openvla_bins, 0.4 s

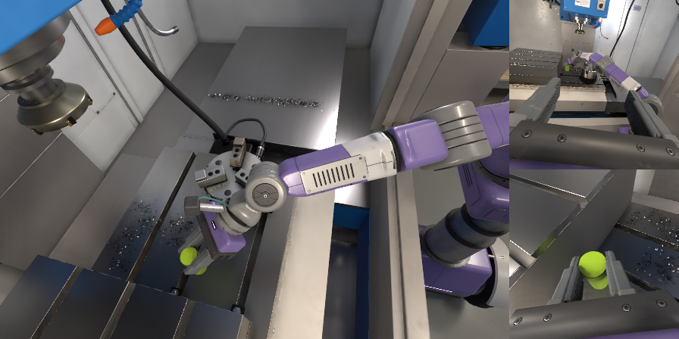R -129 178 504, -67 67 32, -43 -70 57, 34. L 715 69 113, -90 -23 37, 41 -74 53, 94. Camera 639, -10 -59 -80

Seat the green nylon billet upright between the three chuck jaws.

133 98 119 129 130 131 67 128 128 128 128 128 128 255
